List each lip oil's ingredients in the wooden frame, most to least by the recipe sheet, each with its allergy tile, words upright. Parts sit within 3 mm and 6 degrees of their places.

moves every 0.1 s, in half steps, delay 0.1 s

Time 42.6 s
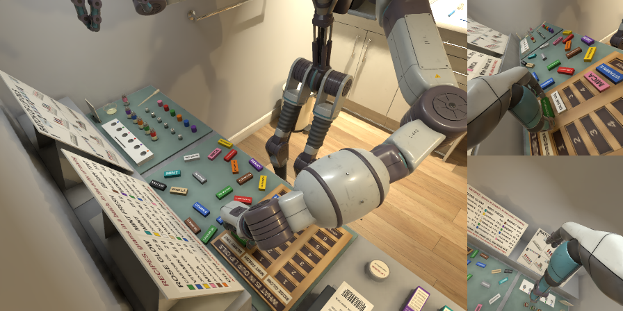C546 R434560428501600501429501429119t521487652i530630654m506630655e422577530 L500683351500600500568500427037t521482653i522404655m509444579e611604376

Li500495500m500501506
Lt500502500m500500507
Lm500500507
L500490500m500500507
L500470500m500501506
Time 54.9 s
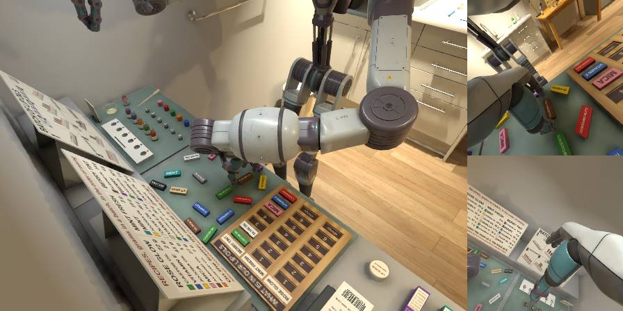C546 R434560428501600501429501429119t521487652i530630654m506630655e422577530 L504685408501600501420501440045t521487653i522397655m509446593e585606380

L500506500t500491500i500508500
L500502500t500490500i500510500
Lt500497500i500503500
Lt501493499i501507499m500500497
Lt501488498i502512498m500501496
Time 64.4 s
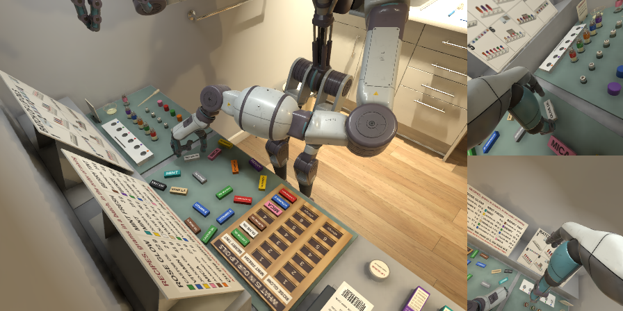C546 R434559428501600501429501429119t521487652i530630654m506630655e422576530 L455682435501600500597499525045t521487653i521397654m509446593e584623389

L500526500
L500522498500500500500t500498500i500502500
L500514500t500494500i500506500
L500508500t500491500i500509500
Lt500495500i500505500
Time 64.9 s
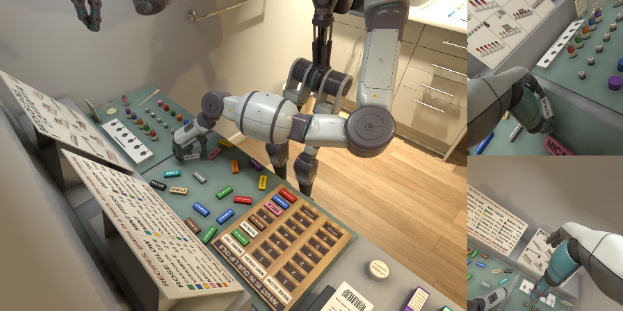C546 R434559427501600501429501429119t521487652i530630654m506630655e422577530 L455688434501600500597499524039t521483653i521401654m509446593e584625390

Lt500496500i500505500
Lt500498500i500503500
Lt500493499i501508499m500500497
L500496500t501487498i502513498m500501496
L500480500i502513498m500500496
L502460498t501486498i502514498m500500496
L510450481500506500500m500500496
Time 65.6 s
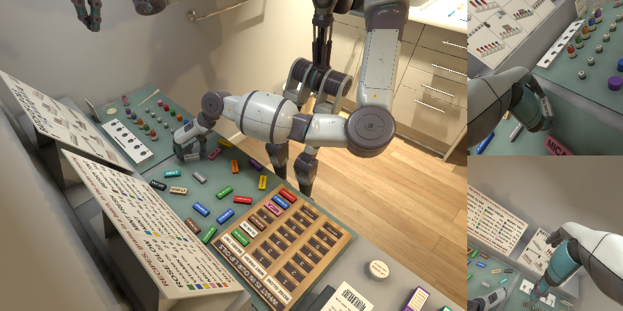C546 R434560427501600501429501429119t521487652i530630654m506630655e422577530 L455686434501600500597499524032t521479653i522406654m509446589e585625390

L525450459500514500500m500500496e533452464
L543454425500522500500m500500496e562436451
L558462402500530500500e585430450
L568478387502534500500m500500496e594430455
L571494382502536500500
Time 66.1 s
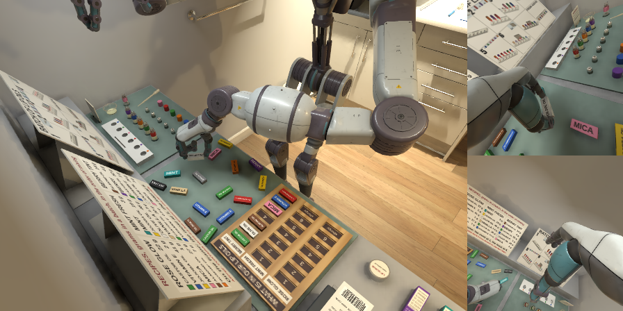C546 R434560428501600501429501429119t521487652i530630654m506630655e422577530 L463674420500600499600500509032t521479653i522406654m509446583e597612380

L571500378502536498500
L569500377502536498500m500499498
L569500377502536500500
L571504378500536500500
L571502376500536498500
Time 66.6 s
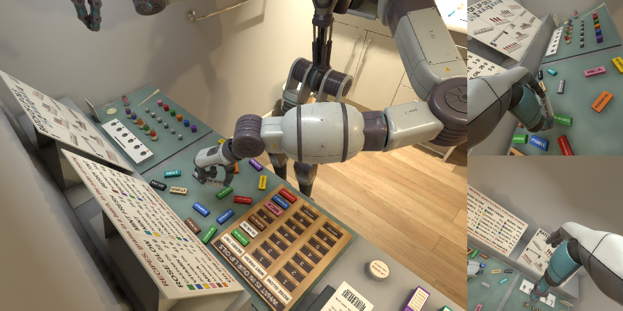C546 R434559428501600501429501429119t521487652i530630654m506630655e422577530 L482673388500600499597500475033t521479653i522406654m509445579e618598374

L571502378502536498500
L569502377502536498500e512496499
L569504379500536498500e496496500
L566502383500536498500e484496498
L563504391500532498500
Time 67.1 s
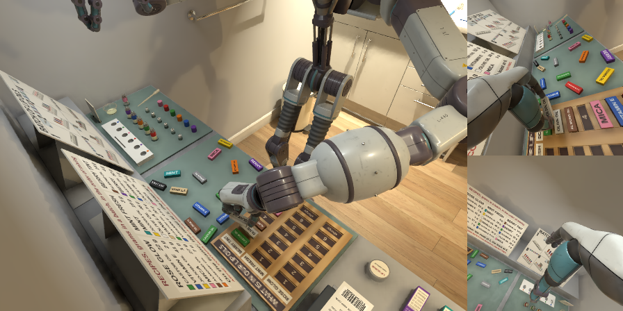C546 R434560427501600501429501429119t521487652i530630654m506630655e422577530 L500673359499600500585501447033t521479653i522406654m509445579e625596374

L551522413500526498500
L536534438500520498500
L520540464498512496500
L510536483
L505522495t502486498
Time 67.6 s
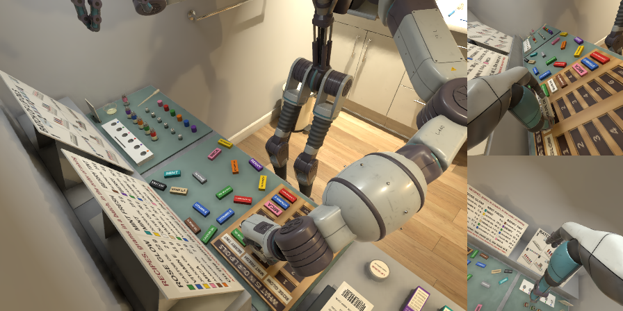C546 R434560427501600501429501429119t521487652i530630654m506630655e422577530 L513678336499600501569502427033t521479653i522406654m509445578e617599374

hold
hold
hold
L500504500
L500504500500502500500
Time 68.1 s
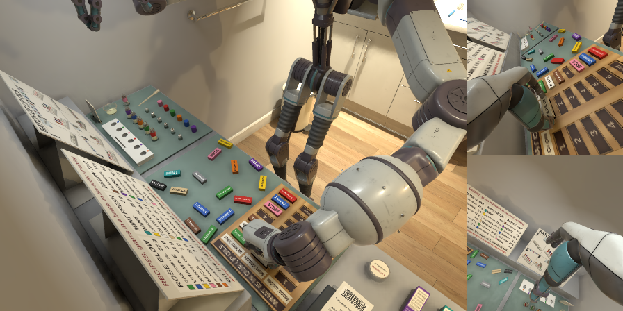C546 R434559428501600501429501429119t521487652i530630654m506630655e422577530 L514681335500600500568500427033t522479653i522406654m509445578e616600375

L500506500
L500506500
L502506500
hold
L500502498
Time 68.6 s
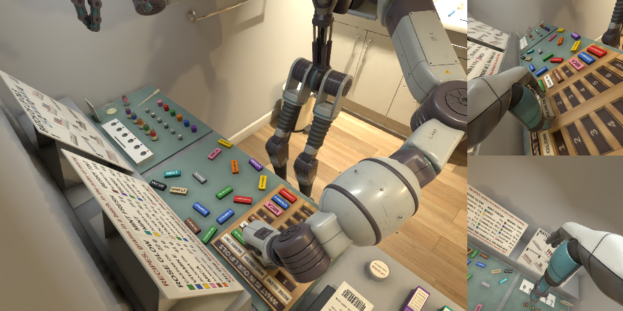C546 R434560428501600501429501429119t521487652i530630654m506630655e422577530 L514683335500600500568500426033t522479653i522406654m509445578e616601375

hold
hold
hold
Lt501490499i501511499
Lt500497500i500504500
Lt500501500i500499500
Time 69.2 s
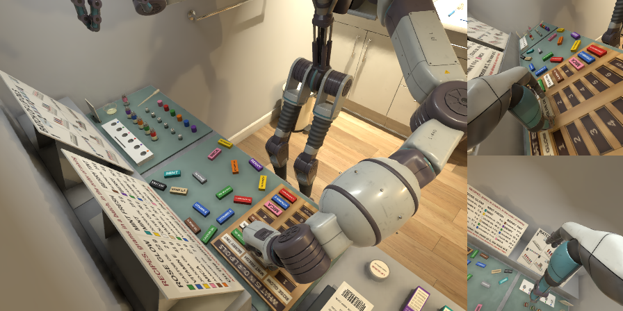C546 R434559428501600501429501429119t521487652i530630654m506630655e422577530 L514683335500600500568500426033t522479653i522406654m509445578e616601375

hold
Li500499500
Lt500501500
Lt500503500i500497500
Lt500505500i500496500
Lm500501502
Lt500502500m500501507
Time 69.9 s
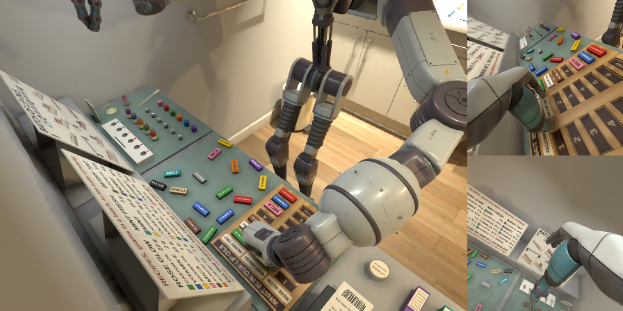C546 R434559428501600501429501429119t521487652i530630654m506630655e422577530 L514683335500600500568500426041t522484653i521401654m509445579e616601375

L500496500m500500507
L500480500m500500508e507484495
L498462504t500501500i500498500m500500507
L484458514500498500500m500500506
L470470531i500498500
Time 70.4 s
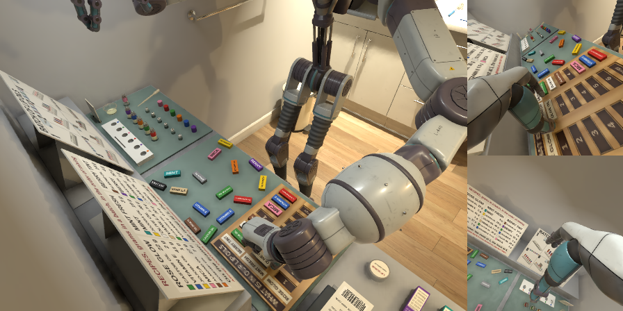C546 R434559427501600501429501429119t521487652i530630654m506630655e422577530 L513677335500600500568500427043t522486653i521399655m509446590e617598374

L448484550500496500500
L428494566500494500500m500500501e476502501
L414500576502494500500e466504502
L412498580500494502500e460506501
L414502582500494500500e457512503
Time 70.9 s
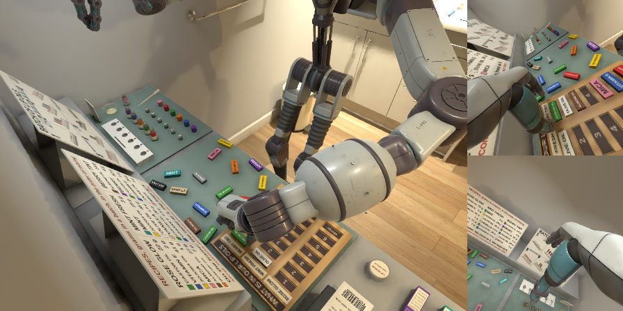C546 R434559427501600501429501429119t521487652i530630654m506630655e422576530 L496674351500600500571500430044t522486653i521398654m509446593e612597374

L414498580500492502500e453510504
L416500579502494502500e451510506
L423500573500494502500e449508508
L439514559e457512509
L455522541500496502500
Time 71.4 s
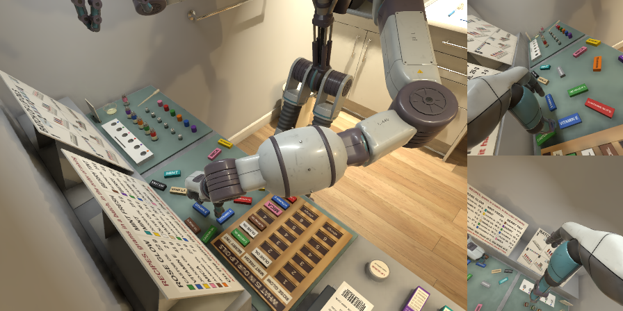C546 R434560428501600501429501429119t521487652i530630654m506630655e422577530 L474675373501600500575499434044t522486653i521397654m509446593e599600375

L475532523
L489532509
L496518503
hold
L502500500
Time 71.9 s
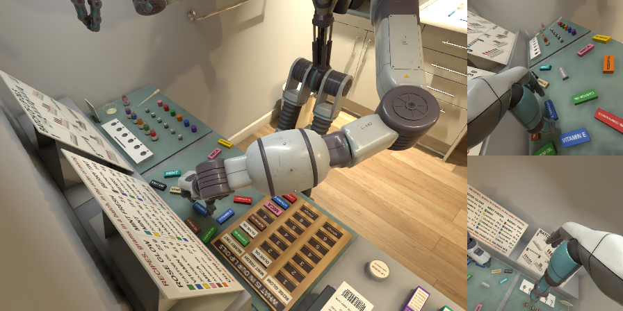C546 R434559427501600501429501429119t521487652i530630654m506630655e422577530 L468681377501600500576500435044t522486653i521397654m509446593e593604378

hold
hold
hold
L500510498
L500522498
L500526500
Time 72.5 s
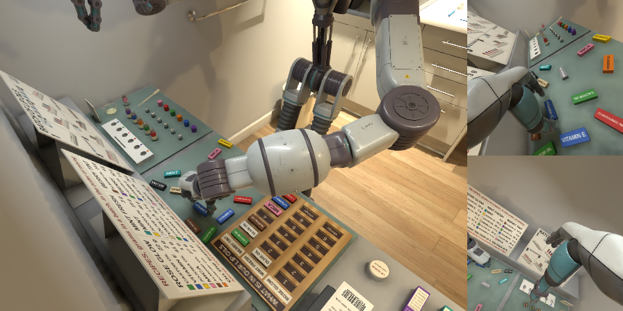C546 R434559427501600501429501429119t521487652i530630654m506630655e422577530 L469682377500600500576500435044t522486653i521397654m509446593e593604378

L500520500t499498500i500502500
L500512500t499494500i500505500
L500508502t500491500i500509500
Lt500495500i500505500
Lt500497500i500505500
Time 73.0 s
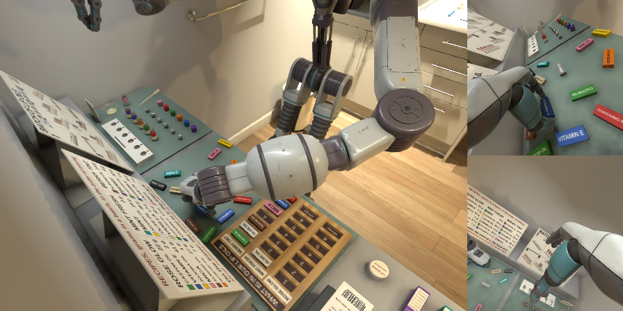C546 R434559427501600501429501429119t521487652i530630654m506630655e422577530 L469687377500600500576500435036t521481653i521403655m509446593e592607379

Li500503500
Lt501493499i501508499m500500497
L500498498t501487498i502513498m500501496
L500480500i502513498m500501496
L502458498500498500500t501486498i502514498m500500496e509474489
L515448494500486500500m500500496e534466482
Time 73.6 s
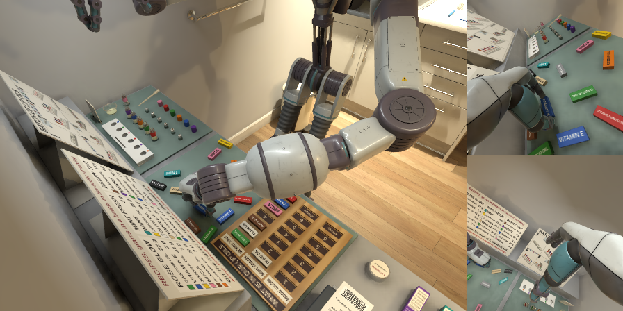C546 R434560427501600501429501429119t521487652i530630654m506630655e422577530 L469686377500600500576500435032t522479653i522406654m509446589e593606379

L532450488502468500500m500500496e563466479
L554466482502450500500m500500496
L565470476500436502500
L570482474500432502500m500500496
L567494476502432500500e597486502
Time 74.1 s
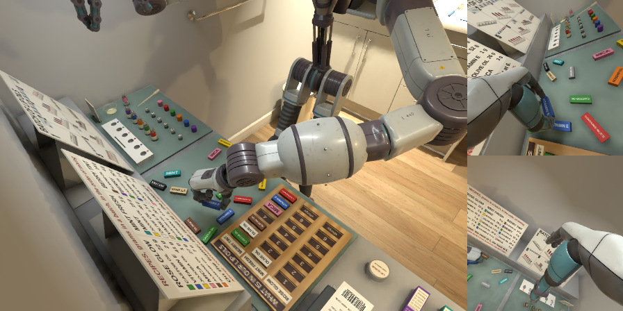C546 R434559427501600501429501429119t521487652i530630654m506630655e422577530 L481674372501600500596499472032t522479653i522406654m509446583e612597374

L563498477502434500500
L561500477500436500500m500498498
L563500477500436500500
L565500476500432500500
L572498470498426500500
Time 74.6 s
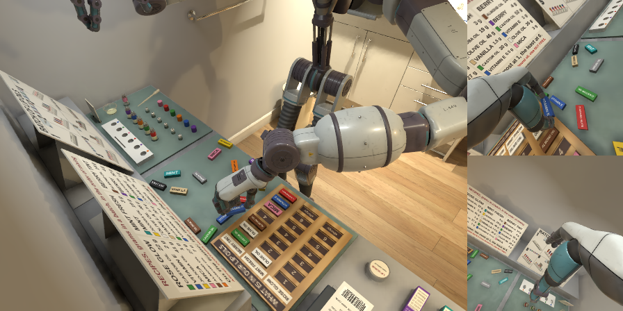C546 R434560428501600501429501429119t521487652i530630654m506630655e422577530 L499673366500600501594499534033t522479653i522406654m509444579e634595375

L578500467498420500500e548506516
L583502466498414500500e537506512
L587502464498408498500e525510511
L589504464500406496500e513514508
L589500462498408496500e503512504
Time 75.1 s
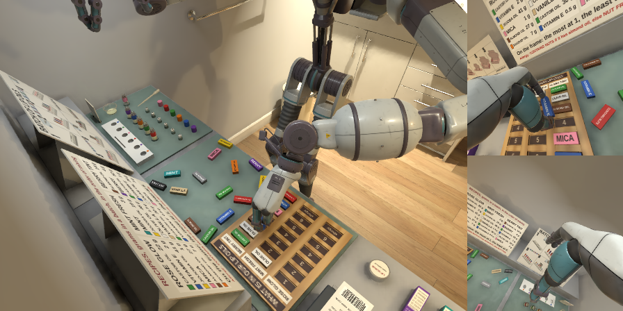C546 R434560428501600501429501429119t521487652i530630654m506630655e422577530 L521673357499600501542500591033t522479653i522406654m509444579e647597379

L591504465498408496500e496514503
L591504465501408494500e490516503
L587500464501410494500e486514500
L580506467501416494500e486516500
L566520474503432494500
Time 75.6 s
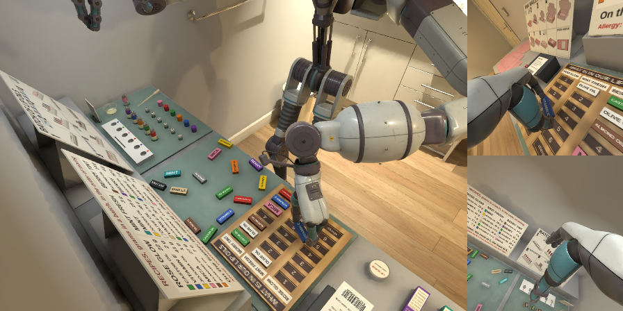C546 R434559428501600501429501429119t521487652i530630654m506630655e422576530 L545673347499600500460500592033t522479653i522406654m509444579e648599381

L549532482503450494500
L529540491500470496500
L512538497500484496500
L504522498
hold
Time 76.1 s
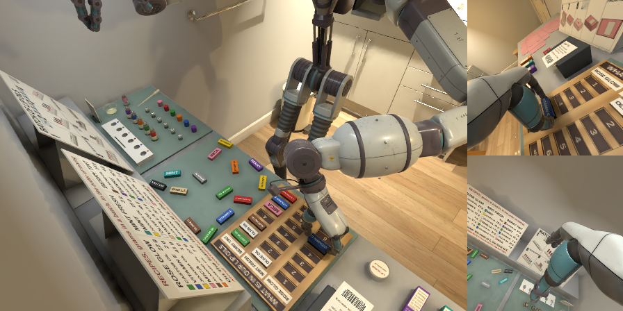C546 R434559427501600501429501429119t521487652i530630654m506630655e422577530 L554681344500600500432500573033t522479653i522406654m509444579e646605382

hold
hold
L500504502
L500506502
L500508502
L500506500
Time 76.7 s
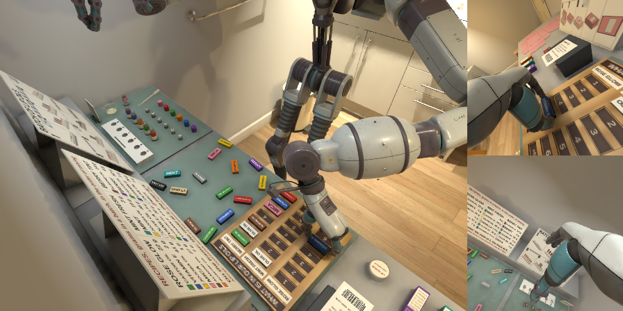C546 R434559428501600501429501429119t521487652i530630654m506630655e422577530 L555682344501600500432501573033t522479653i522406654m509444579e646605382

L500504500
L500504500
hold
hold
hold
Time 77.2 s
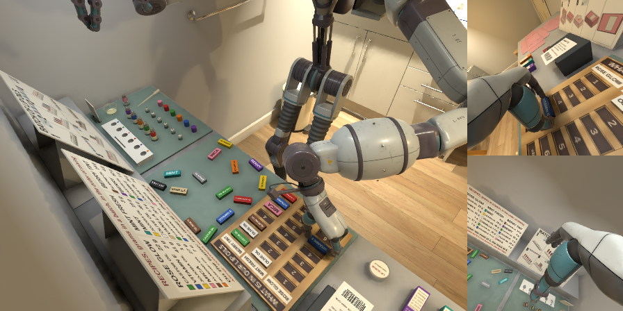C546 R434560428501600501429501429119t521487652i530630654m506630655e422577530 L555683344501600500432501573033t522479653i522406654m509444579e646606382

Lt501493499i501507499
Lt500501500i500501500
Li500499500
hold
Lt500501500i500499500
Li500499500
Lt500505500i500495500m500500501
Lt500504500m500501506
Li500497500m500502509
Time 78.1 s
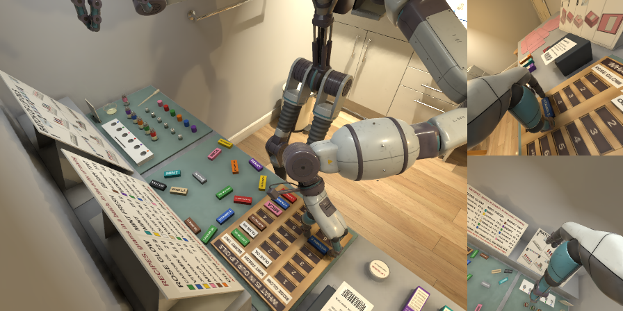C546 R434559428501600501429501429119t521487652i530630654m506630655e422577530 L555683344501600500432501573037t522481653i522403654m509444579e646606382

Lm500502509
L500488500m500500507
L500468500m500499505
L495452511500508500500t500502500i500498500
L484450530500522500500e511474493
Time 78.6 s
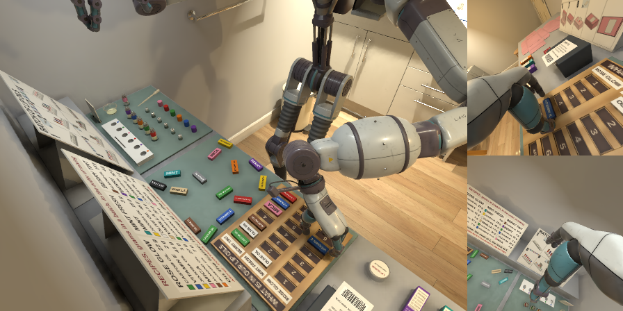C546 R434560427501600501429501429119t521487652i530630654m506630655e422577530 L554680344501600500432500573042t522485653i522399654m509446591e646605382

L465462556500542500500e513476495
L448482582502562500500e510486499
L437496603502576500500e510494501
L432502613502584502500e508498501
L428500614502588502500e506498501
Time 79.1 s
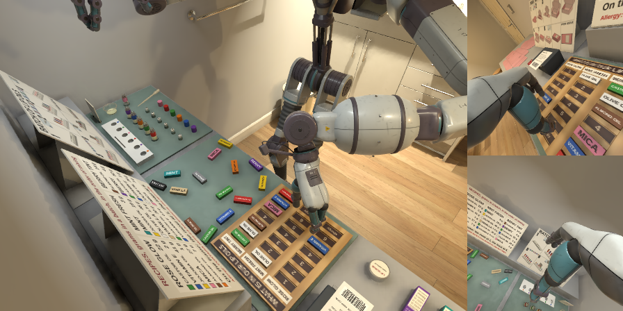C546 R434560428501600501429501429119t521487652i530630654m506630655e422577530 L544672361502600500471500596045t522487653i522397654m509445592e649600381

L428498614502590502500e502498500
L428498616502590502500e496498500
L430500616502590502500e490502497
L428500616502588502500e483504494
L428502616504588502500e473504493
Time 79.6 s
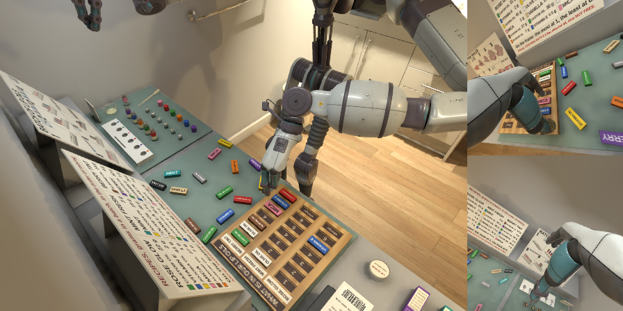C546 R434559428501600501429501429119t521487652i530630654m506630655e422576530 L524672392502600499551500586045t522487653i522397654m509445592e647601380

L426498614504590502500e461502489
L428500614504590502500e447502488
L428502614504588502500e429500483
L426500614504588502500e412494481
L428500612504588500500
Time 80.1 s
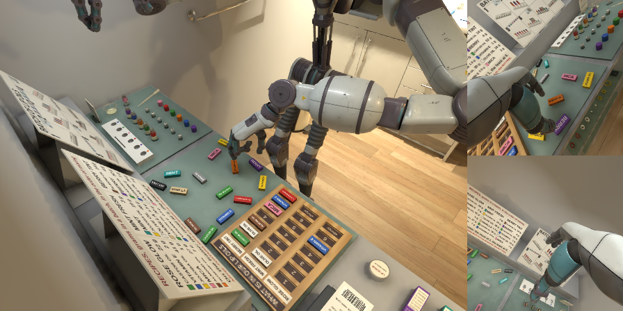C546 R434559428501600501429501429119t521487652i530630654m506630655e422576530 L505672423502600498598499520045t522487653i522397654m509445592e632602377

L431500607504584500500
L441512592504572500500
L453536569504554500500
L470546545504534500500
L485542522502518500500
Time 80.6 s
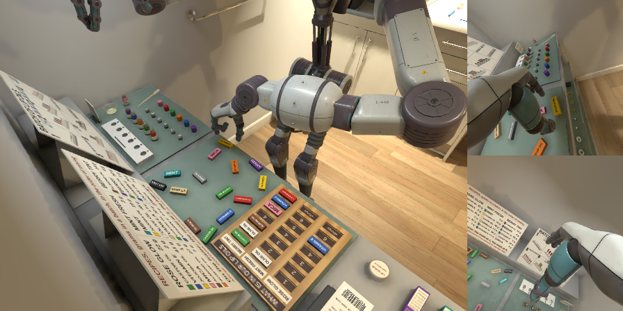C546 R434560428501600501429501429119t521487652i530630654m506630655e422576530 L489674448501600498589498455045t522487653i522397654m509445592e604601375

L493528509502508500500e483506504
L498514502
hold
hold
hold
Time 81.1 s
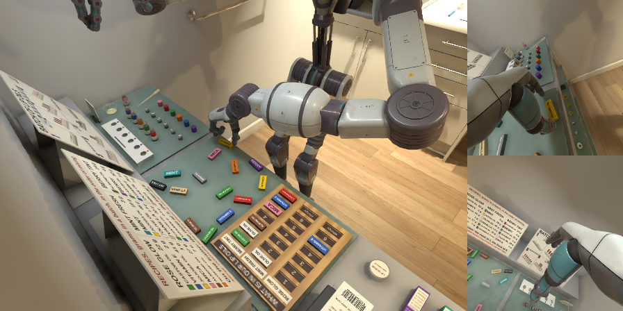C546 R434559427501600501429501429119t521487652i530630654m506630655e422576530 L486682452501600499583499444045t522487653i522397654m509445592e599602376

L500510500
L500522500
L502526500
L500522500t500497500i500502500
L500514500t500494500i500506500
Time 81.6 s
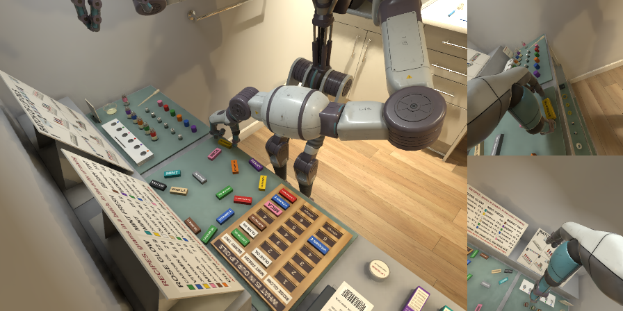C546 R434560428501600501429501429119t521487652i530630654m506630655e422577530 L486686452501600500583499444045t522487653i522397654m509445592e599604377

L500506500t500491500i500509500
L500502500t500495500i500505500
Lt500496500i500505500
Lt500498500i500503500
Lt500493499i501508499m500500497
L500498500t501487498i502513498m500501496
